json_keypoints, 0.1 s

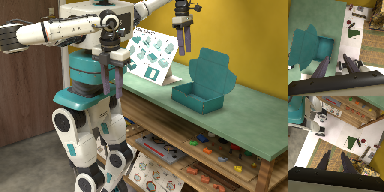R 347 -305 260, -1 9 -100, 100 0 -1, 43. L 381 217 303, 18 0 -98, 0 -100 0, 60. Base. Camera 996 -1175 722, -47 79 -40, 85 53 4
{"right": {"points": [347.4, -315.3, 379.8, 315.0, -304.8, 260.4, 378.5, -304.8, 260.1]}, "left": {"points": [359.9, 217.1, 421.2, 381.5, 177.1, 303.1, 381.1, 257.1, 303.1]}, "base": [0.0, 0.0, 0.000]}

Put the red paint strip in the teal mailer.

{"right": {"points": [346.9, -315.5, 379.9, 314.8, -304.9, 260.4, 378.3, -304.9, 260.2]}, "left": {"points": [359.8, 217.2, 421.2, 381.4, 177.5, 303.1, 380.8, 257.5, 303.1]}, "base": [0.0, 0.0, 0.123]}
